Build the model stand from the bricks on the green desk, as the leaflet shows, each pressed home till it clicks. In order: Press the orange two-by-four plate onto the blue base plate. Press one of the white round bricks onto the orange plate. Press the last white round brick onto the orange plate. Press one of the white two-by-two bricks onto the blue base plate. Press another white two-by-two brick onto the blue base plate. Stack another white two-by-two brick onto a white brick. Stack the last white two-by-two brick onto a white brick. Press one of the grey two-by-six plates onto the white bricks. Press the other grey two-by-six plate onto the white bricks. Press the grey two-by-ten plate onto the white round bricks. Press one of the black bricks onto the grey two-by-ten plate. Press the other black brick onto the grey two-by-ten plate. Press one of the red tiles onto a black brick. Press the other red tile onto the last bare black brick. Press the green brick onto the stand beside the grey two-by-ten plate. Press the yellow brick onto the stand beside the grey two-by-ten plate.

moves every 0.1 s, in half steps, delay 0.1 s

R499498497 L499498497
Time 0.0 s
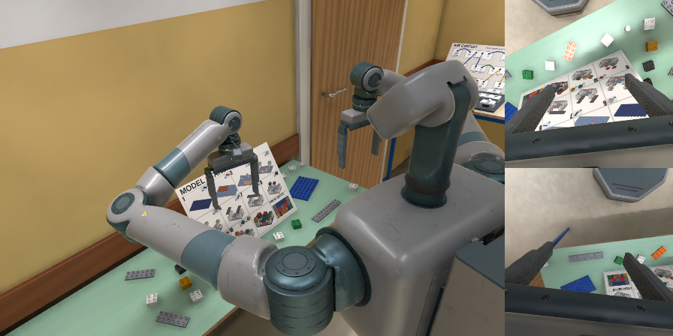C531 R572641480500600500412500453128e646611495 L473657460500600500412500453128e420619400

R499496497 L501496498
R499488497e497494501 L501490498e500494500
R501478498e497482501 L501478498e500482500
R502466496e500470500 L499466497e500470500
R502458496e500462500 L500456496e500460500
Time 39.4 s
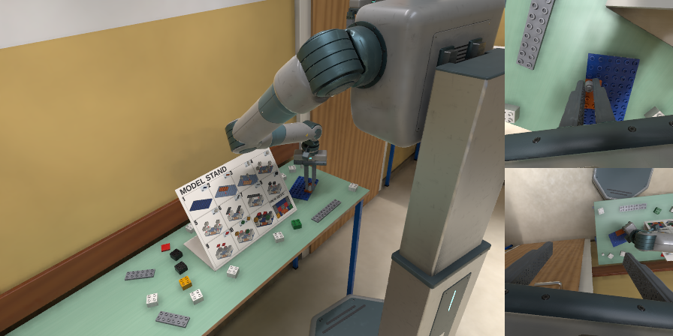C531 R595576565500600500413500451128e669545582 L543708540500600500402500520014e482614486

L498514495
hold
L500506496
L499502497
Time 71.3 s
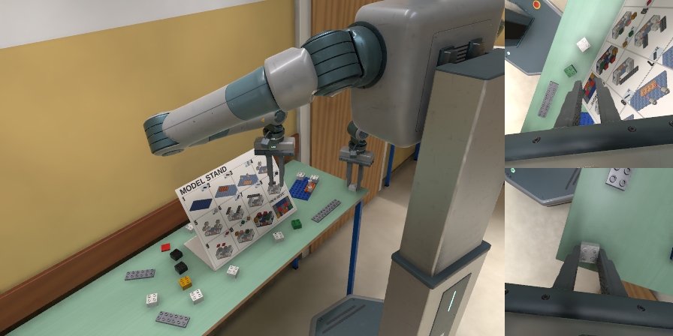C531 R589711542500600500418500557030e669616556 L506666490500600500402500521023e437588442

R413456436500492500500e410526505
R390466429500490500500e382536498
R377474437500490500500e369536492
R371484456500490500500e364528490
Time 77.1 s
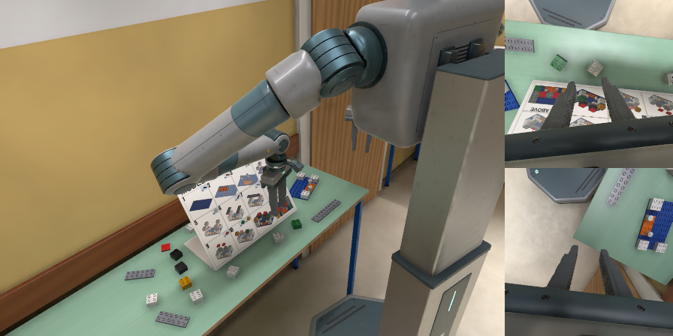C531 R593665538499600500410499544039e673599567 L506686477500600500450500413046e443605422

L500538487500454500500
L500540487500454500500
R501500498 L502540490502454501500
L502542490502454501500
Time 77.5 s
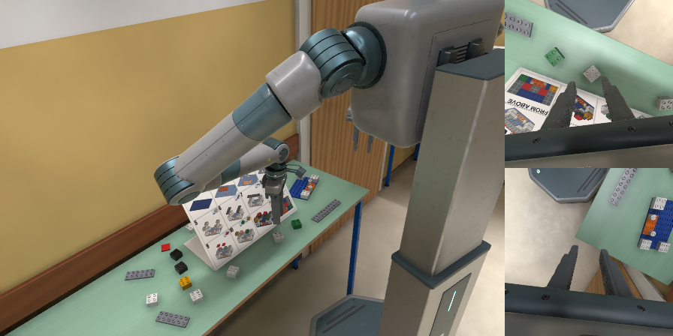C531 R594666538500600500410500544039e674599567 L506693475500600499476499403046e446609418

L502540492502454501500
L499538493500452500500
L499534493500454500500
L500532496502458501500
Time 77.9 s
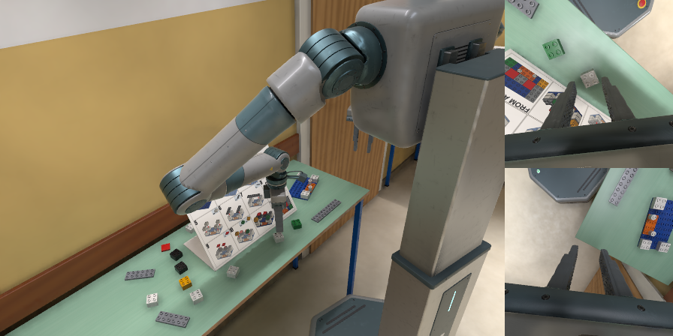C531 R594666538500600500410500545039e673599567 L506700474500600500504500400046e449613414

L502530496502464501500
L502522496502476501500
hold
hold
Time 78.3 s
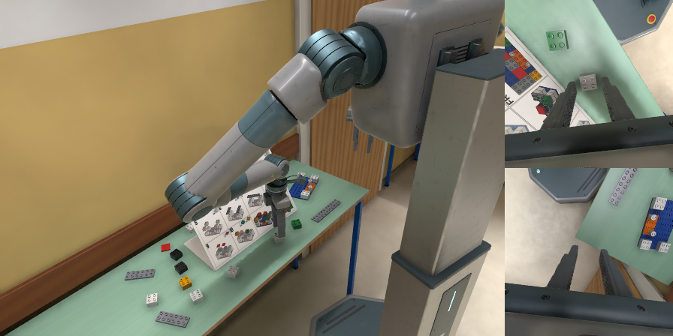C531 R594666538500600500410500545039e673599567 L506705474500600500525500403046e452616411

L500498500500500500500
hold
hold
L497510501
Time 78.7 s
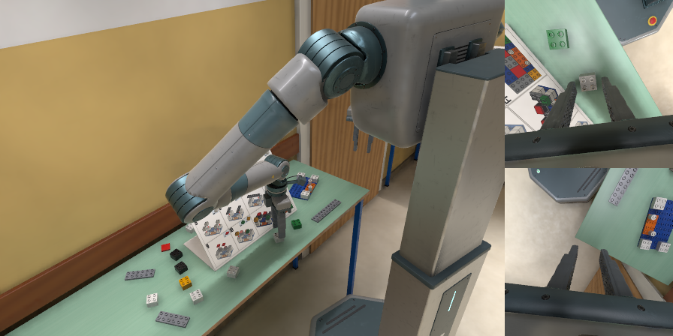C531 R594666538500600500410500545039e673599567 L505706474500600500528500404046e452617411

L495522502500502500500
L496534500
L498534499
L501526498
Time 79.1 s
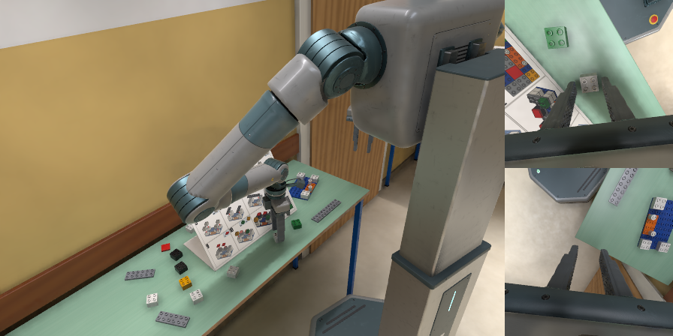C531 R594666538500600500410500545039e673599567 L505710474500600500527500404046e453617411

L501516498
L501508498
hold
hold
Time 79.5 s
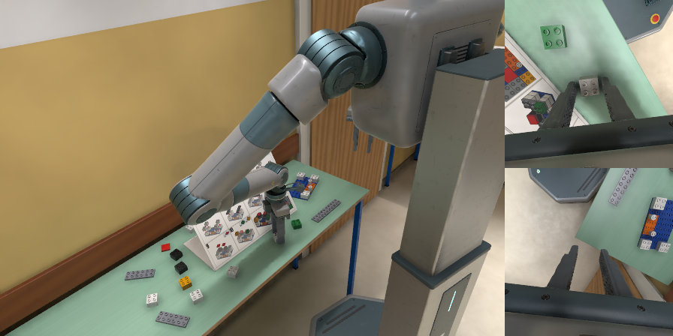C531 R594666538500600500410500545039e673599567 L505713474500600500527500404046e454618411

L501498498500500500460
L501498498500500500460
L501498498500500500460
L501498498500500500490
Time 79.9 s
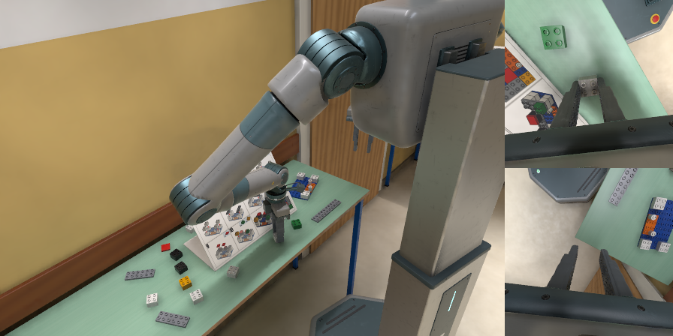C531 R594666538500600500410500545039e673599567 L505713474500600500527500404030e454619411

L501498498500500500490
L500498500500500500490
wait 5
L515482500
L535464505502498501500
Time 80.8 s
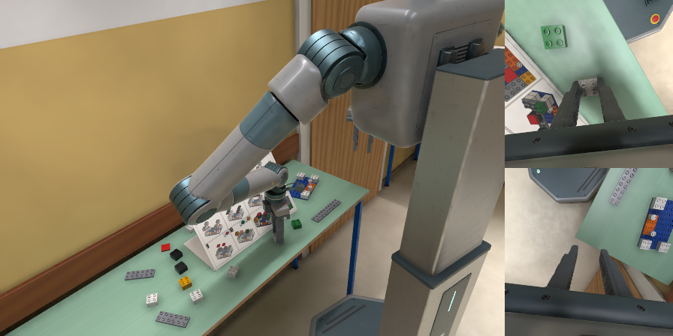C531 R594666538500600500410500545039e673599567 L505713474500600500527500404030e454619412

L568452514502492501500
L597456523500488500500
L618464530500480500500
L625472536500476500500
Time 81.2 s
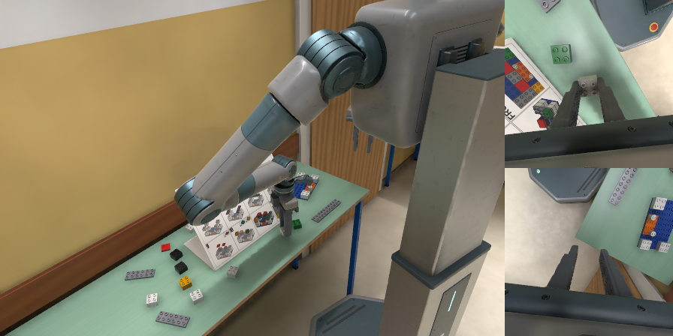C531 R593666538500600500410500545039e673599567 L514706476500600501531501405030e457622415

L622478541500470500500
L618480546500468500500e593566576
L613480557500466500500e582546600
L606480567500466500500e563522626
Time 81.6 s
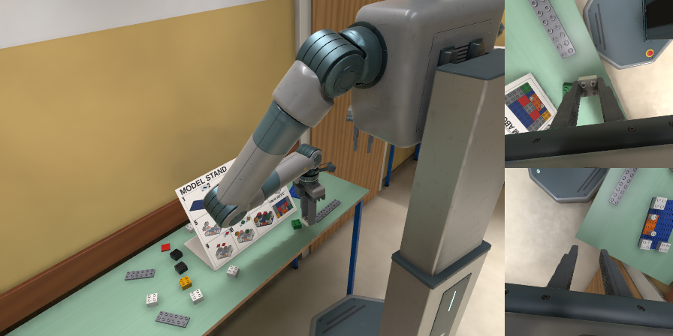C531 R594666538500600500410500545039e673599567 L535702483500600500546500411030e472635426

L584480585500466500500e541494645
L553484599500464500500e521474644
L513488610500464500500e511468615
L482494611501464498500
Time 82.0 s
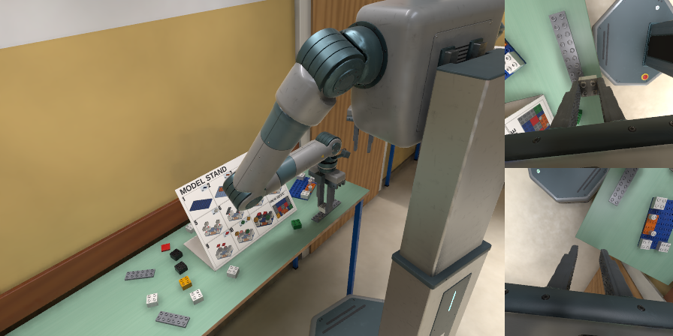C531 R594666538500600500410500545039e673599567 L551699497499600500563501423030e482636449

L452498608501466498500
L430500604501466498500
L416504600503466499500
L411510598502468501500
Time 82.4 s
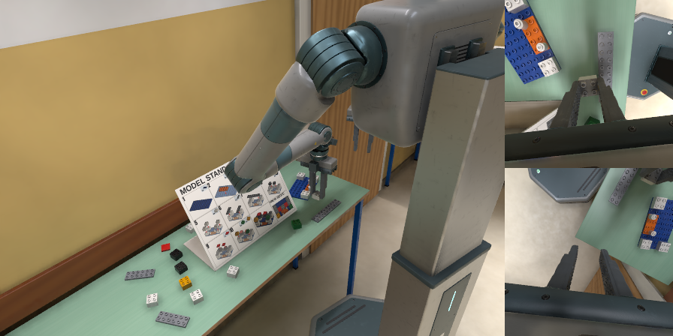C531 R594666538500600500410500544039e673599567 L545699516500600499578500438030e482632460

L412518591502474501500
L416522587502480501500
L430534571502486501500
L444540555502490501500
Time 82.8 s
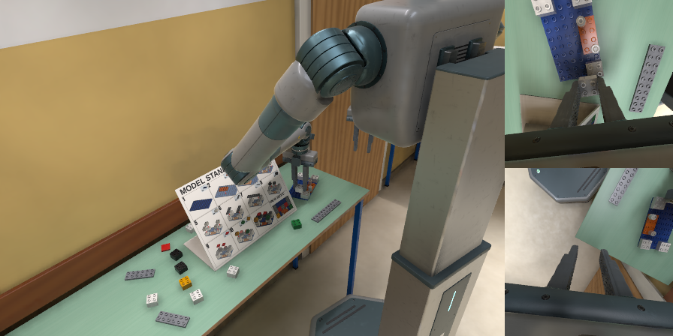C531 R594666538500600500410500545039e673599566 L530702533500600499588500452030e479628465

L466538531
L483524512
L497512501
L502506496
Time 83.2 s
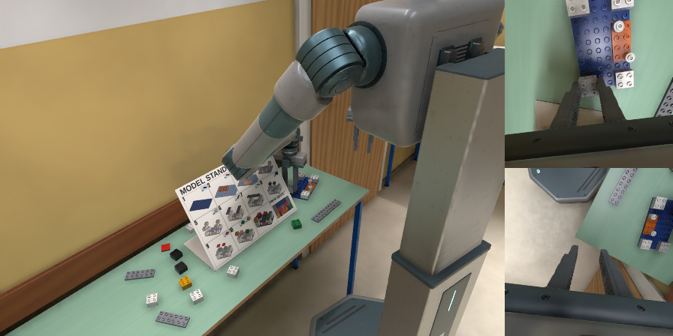C531 R594666538500600500410500545039e673599566 L523708541500600499590500456030e480627468

hold
hold
hold
hold
hold
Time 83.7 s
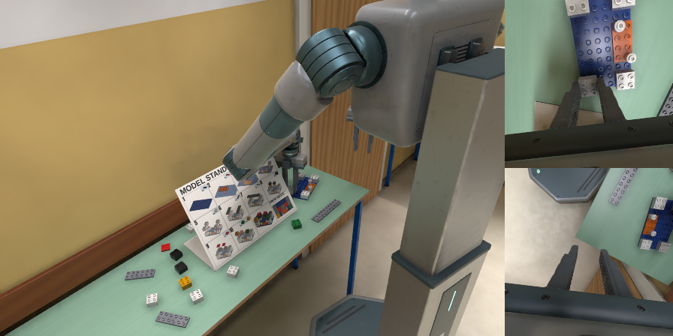C531 R594666538500600500410500545039e673599566 L523709541500600500590500456030e481627468

hold
L500498496
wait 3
L499500497
L501504498
L501506498
hold
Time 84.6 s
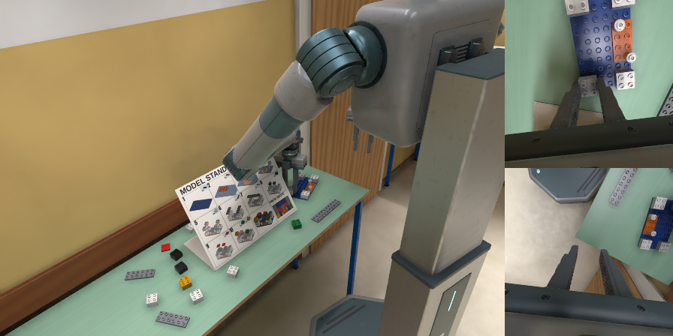C531 R594666538500600500410500545039e673599566 L523710540500600500590500456030e481627468

L501504498
L501504498
L502508496
L500510496
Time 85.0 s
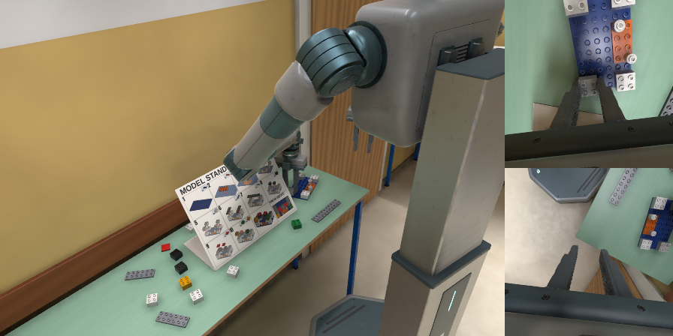C531 R594666538500600500410500545039e673599566 L523711540500600500590500456030e481628468

L500516496
L499520497
hold
hold
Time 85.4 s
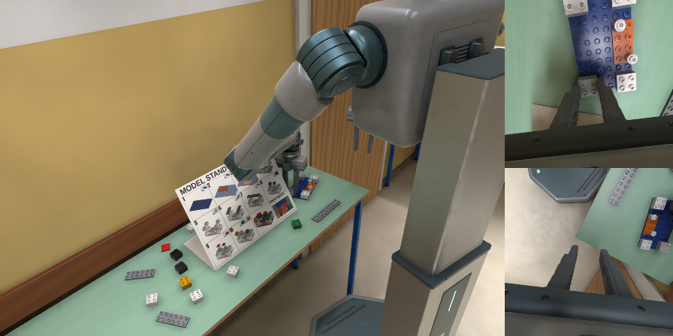C531 R594666538500600500410500545039e673599566 L523711540500600500590500456030e482628468

L499508497
L500504496
L500502496
hold
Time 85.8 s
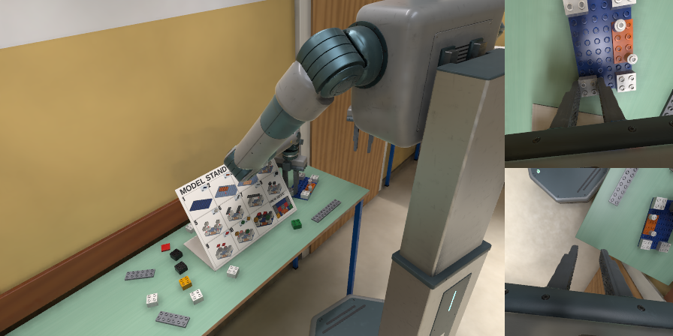C531 R594666538500600500410500545039e673599566 L523711540500600500590500456030e482628468

hold
L499498497
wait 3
L501498498500500500515
L501498498500500500509
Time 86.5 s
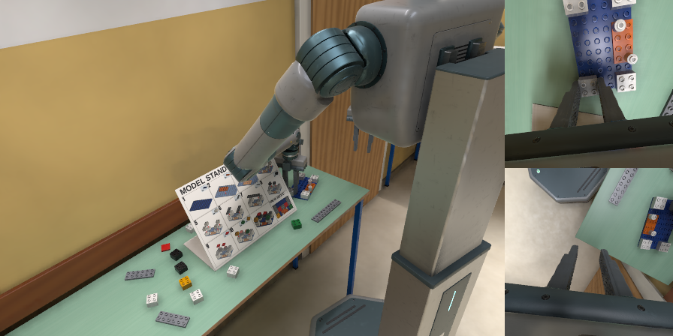C531 R594666538500600500410500545039e673599566 L523711540500600500590500456030e481628468

L501496498
L499472497
L497440497
L496402500
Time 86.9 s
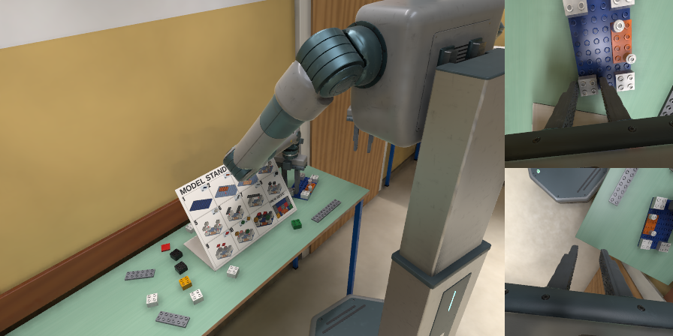C531 R594666538500600500410500545039e673599566 L523709540500600500590500456039e481628468

L497378501
L500364504
L504362502
L503362503
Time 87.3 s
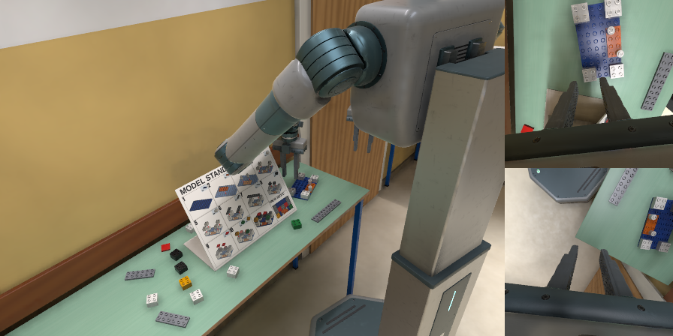C531 R594666538500600500410500545039e673599566 L523692541500600500590500456039e475622470

L497362501e460432543
L492366490e443410542
L482374472500500500507e425388534
L469394444e414392504
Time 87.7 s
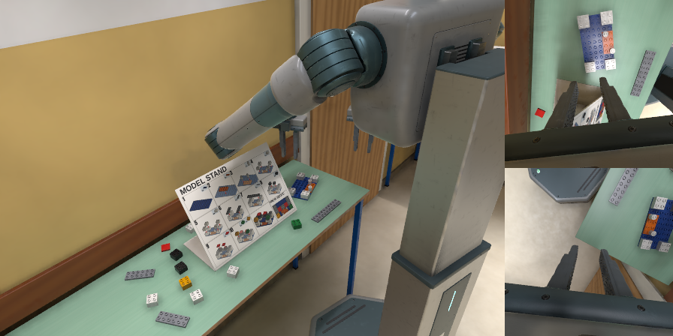C531 R594666538500600500410500545039e673599566 L523665541499600501590501456043e469612476

L454416419e408402471
L440438395e412430437
L436452382496498498500
L434468375496496498500
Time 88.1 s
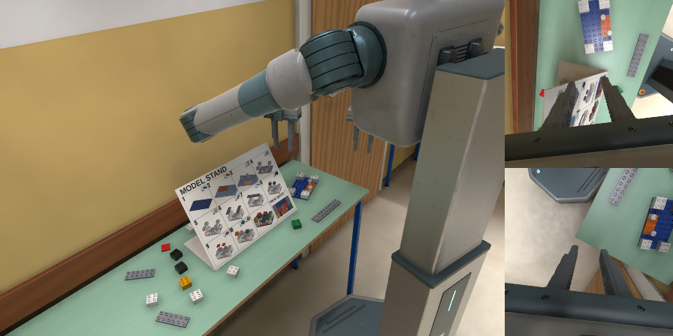C531 R594666538500600500410500544039e673599566 L515651528499600501590501456046e453595473

L435478378
R501498498 L435488379498496499500
L436492380
L435498378497496501500
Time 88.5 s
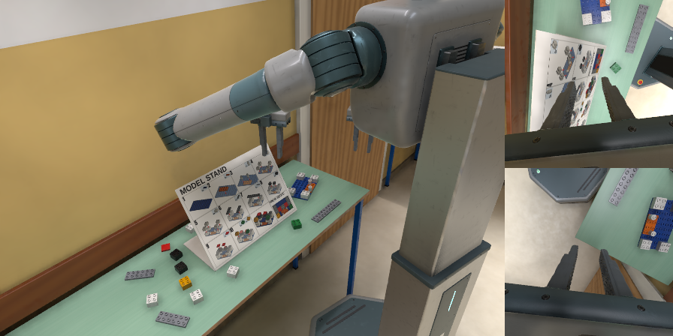C531 R594666538500600500410500545039e673599566 L503648507500600501591501458046e441590454

L436504376497496501500
L435514378
L435522378500496500500
L436532380500496500500
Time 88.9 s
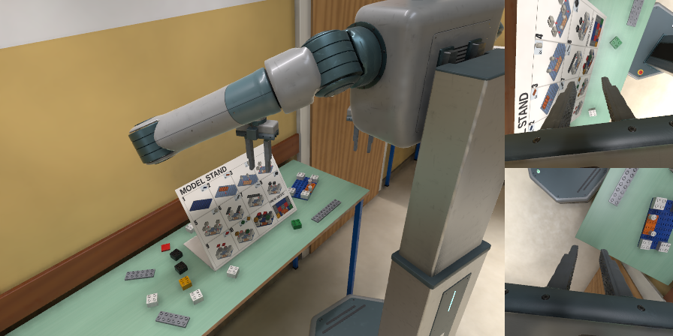C531 R594666538500600500410500545039e674599567 L492649486500600500591501459046e434585428

L438536381500496500500
L439544384498496499500
L442550387
L446562393500496500500
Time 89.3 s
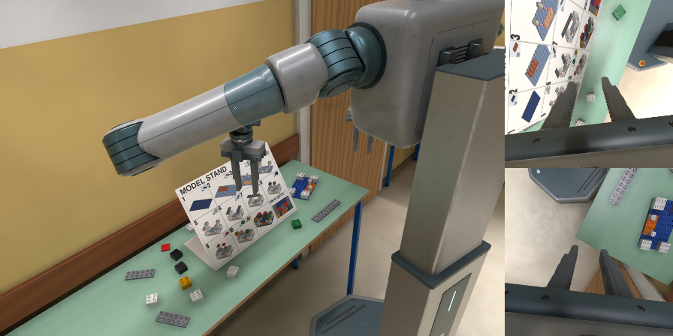C531 R594666538500600500410500545039e673599567 L480656466500600500592500462046e432575400

L449574401
L453586410499496502500
L458594419499496502500
L466604431500496500500
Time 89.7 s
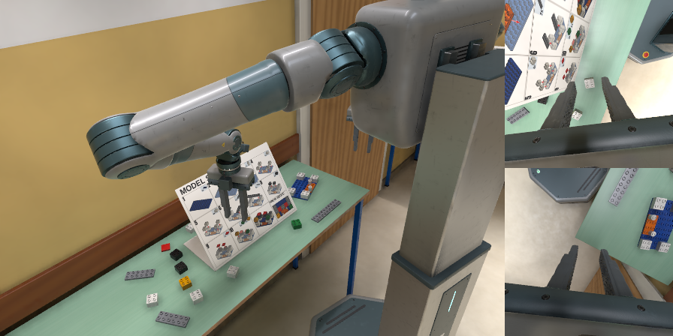C531 R594666538500600500410500545039e673599567 L471669449500600500593500463046e435565383

L471614438
L478624452500498500500
L485628462
L491618476
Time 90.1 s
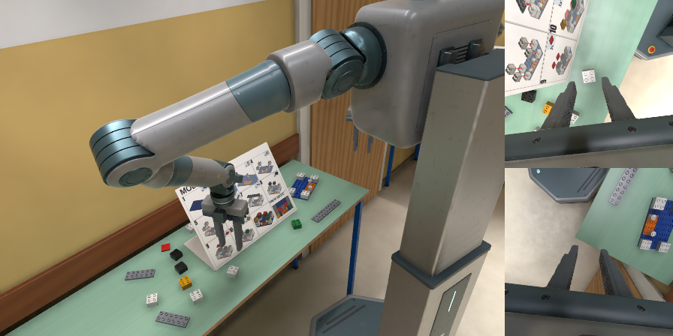C531 R593666538500600500410500545039e673599567 L466690439500600500594500465046e437568380

L498598486
L501562494
hold
L503506499
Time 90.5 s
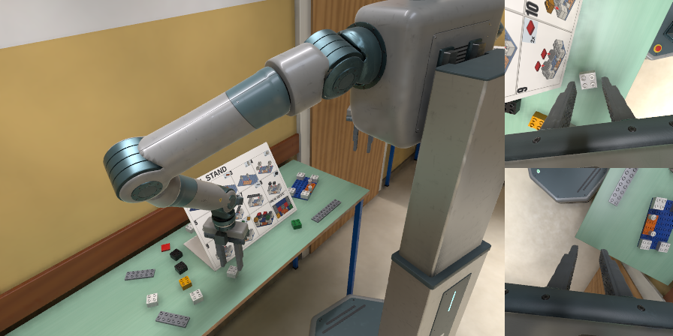C531 R593666538500600500410500545039e673599567 L465706437500600499594500465046e438578383

hold
hold
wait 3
L504498502
hold
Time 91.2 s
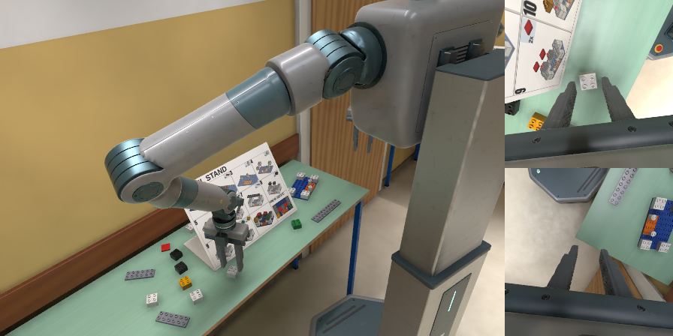C531 R593666538500600500410500545039e673599567 L465706437500600500594500465046e438579383

hold
hold
L500508500e498504510
L501518503
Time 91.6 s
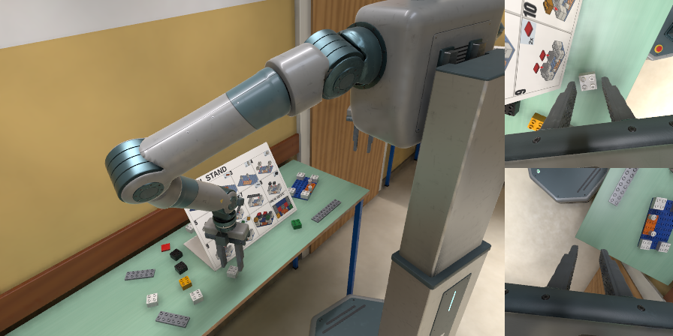C531 R593666538500600500410500545039e673599567 L465706437500600500594500465046e438579383

L502526501
L501528498
L502522496
hold
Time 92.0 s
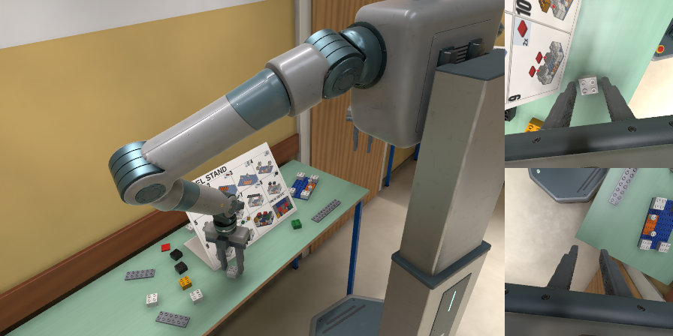C531 R593666538500600500410500545039e673599567 L465711437500600500594500465046e438582385

L503504499
L503500499
L503500499502498501460
L503498499502498501460
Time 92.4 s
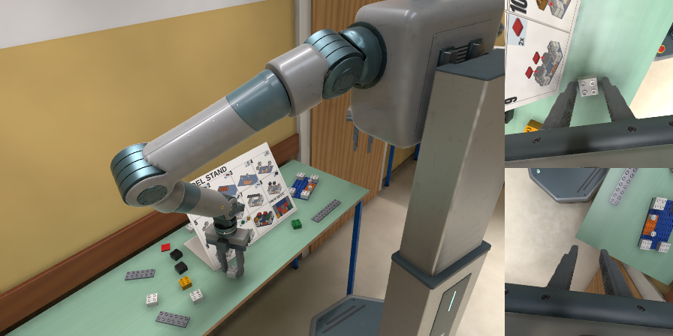C531 R593666538500600500410500544039e673599567 L465712437500600500594500465046e439583386

L501498498500500500465
hold
hold
hold
